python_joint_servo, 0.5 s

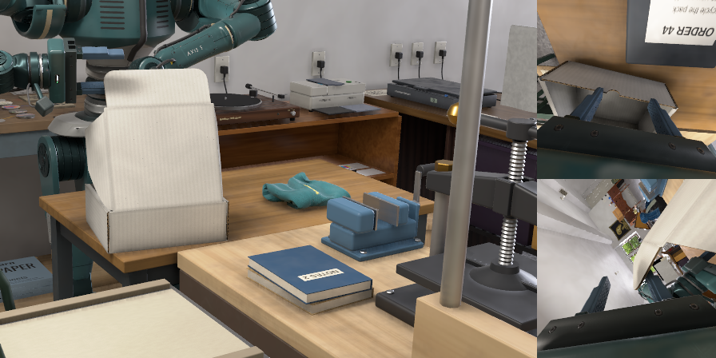R joints 116 64 -144 91 -146 -58 169, 512 -239 324, 32 95 0, -40 14 -91, 60. L joints 87 -6 -110 83 74 -68 83, 424 -116 92, 24 -5 -97, 21 98 0, 79. Torso joints 500. Base. Camera 1926 -918 561, -78 57 -27, 58 81 4
right.servo_j([2.019, 1.110, -2.509, 1.587, -2.555, -1.016, 2.942])
right.gripper.move(0.060)
left.servo_j([1.513, -0.109, -1.919, 1.450, 1.294, -1.183, 1.457])
left.gripper.move(0.079)
torso.move(0.500)
base.move(0.000, 0.000, 0.000)

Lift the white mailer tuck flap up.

right.servo_j([2.013, 1.098, -2.440, 1.561, -2.469, -0.855, 2.847])
right.gripper.move(0.059)
left.servo_j([1.511, -0.110, -1.921, 1.447, 1.294, -1.181, 1.455])
